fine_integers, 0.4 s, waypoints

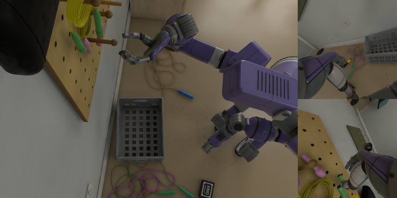R 537 -425 1199, 71 -59 39, 70 66 -28, 39, tips 15 20 125, 21 74 126, 4 74 125, -12 75 122. L 286 -54 406, 0 0 -100, -100 0 0, 96, tips 15 12 123, 21 -106 124, 4 -106 125, -13 -107 122. Camera 786 -4 2034, -22 -26 -94, -78 62 1
53698,-42456,119948,2354,11922,-8774,3904,1490,1986,12470,2098,7363,12560,404,7417,12503,-1244,7508,12178,28572,-5419,40641,-22217,22206,-3,9600,1505,1197,12309,2111,-10564,12424,397,-10618,12530,-1255,-10690,12154

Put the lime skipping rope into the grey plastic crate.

53435,-42934,122760,1512,11366,-8638,3917,1499,1967,12471,2095,7378,12563,405,7370,12510,-1247,7549,12174,28574,-5420,40642,-22218,22209,2,9600,1505,1197,12309,2111,-10564,12424,397,-10618,12530,-1255,-10690,12154
